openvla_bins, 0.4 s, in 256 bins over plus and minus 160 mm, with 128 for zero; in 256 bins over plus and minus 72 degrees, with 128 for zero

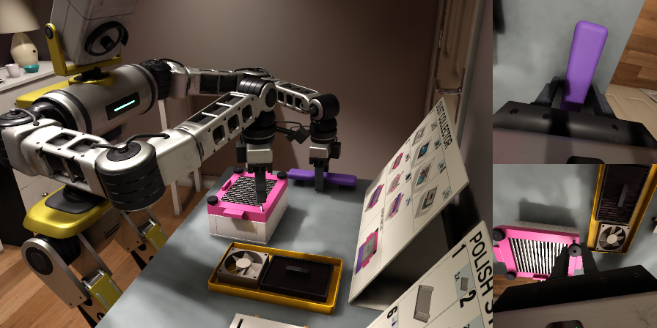R 30 60 867, 5 90 42, -1 42 -91, 23. L 205 46 1135, 5 90 43, 36 -42 84, 58. Base. Camera 1351, -6 -90 -43

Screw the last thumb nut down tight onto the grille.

129 132 129 128 128 128 41 128 128 128 128 128 128 135 128 128 128
